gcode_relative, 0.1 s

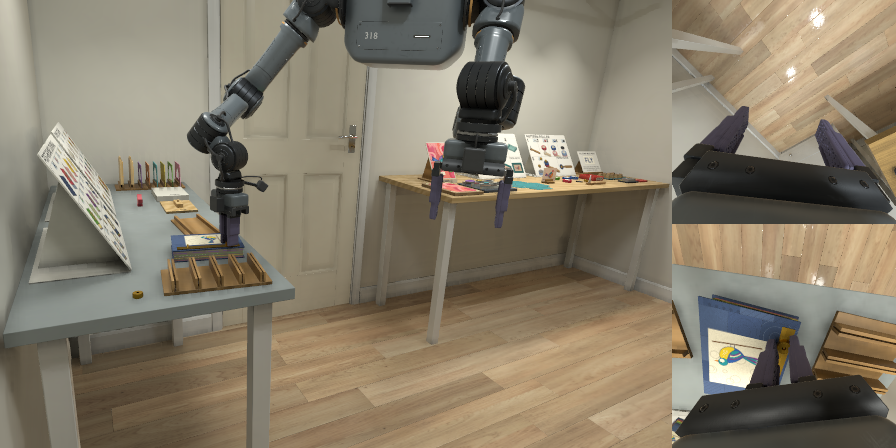R 385 -326 47, 0 -1 -100, 42 91 0, 18. L 565 234 227, 0 0 -100, 0 100 0, 94. Base. Camera 1318 238 397, -92 -28 -27, -31 95 6

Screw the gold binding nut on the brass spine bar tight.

T1 G91 G1 X0.0 Y0.5 Z0.4 A0.0 B0.0 C-1.2 S0.1
